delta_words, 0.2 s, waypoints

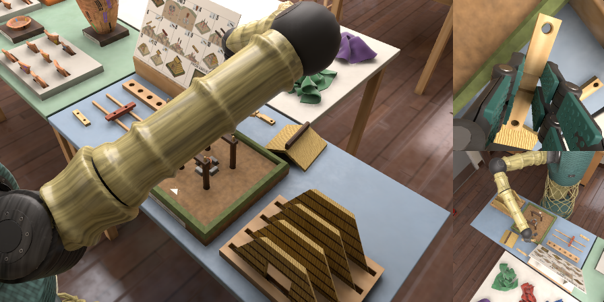R 32 799 971, 0 100 0, 27 0 96, 20. Base. Camera 877, 0 72 70, 100 0 0

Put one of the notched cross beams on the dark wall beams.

R left 18 up 26 near 21 tipnear 1 ccw 9 close 9 B500500500
